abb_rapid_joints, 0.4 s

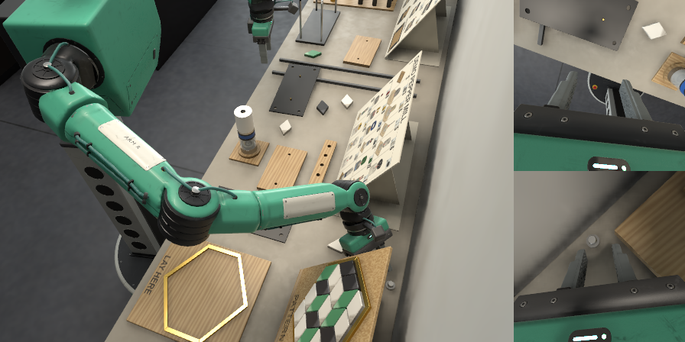R joints 75 33 -103 67 -135 66 -81, 781 -367 41, 42 -44 -80, -72 -69 0, 36. L joints 75 63 -81 133 82 -91 69, 420 259 203, 0 0 -100, 0 -100 0, 61. Torso joints 774. Base. Camera 661 -842 975, -18 62 -77, 98 17 -10
T_ROB_R: MoveAbsJ [75.3,33.5,-103.1,66.6,-134.6,65.6,-80.8], vmax, fine, tool0;
T_ROB_R: g_MoveTo 36.0;
T_ROB_L: MoveAbsJ [75.2,62.8,-81.0,132.7,81.8,-91.4,69.4], vmax, fine, tool0;
T_ROB_L: g_MoveTo 60.5;
Set_torso [773.9];
Set_base [0.0,0.0,0.0];

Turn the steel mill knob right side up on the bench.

T_ROB_R: MoveAbsJ [75.3,32.3,-103.9,63.4,-136.7,62.7,-82.8], vmax, fine, tool0;
Set_base [-0.1,0.0,0.0];
